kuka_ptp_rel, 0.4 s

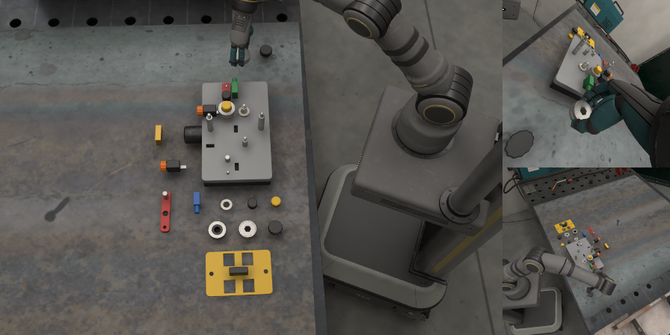R joints -2 41 -23 74 50 86 -121, 522 -7 80, 0 0 -100, -2 100 0, 31, tips 13 17 104, 21 61 106, 5 61 105. Torso joints 505. Base. Camera 216 764 1215, 14 -40 -91, -93 -36 1

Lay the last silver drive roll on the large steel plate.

PTP_REL {A1 4.90, A2 7.41, A3 0.79, A4 -5.28, A5 1.57, A6 -1.48, A7 -2.00}
GRIP(16.7)
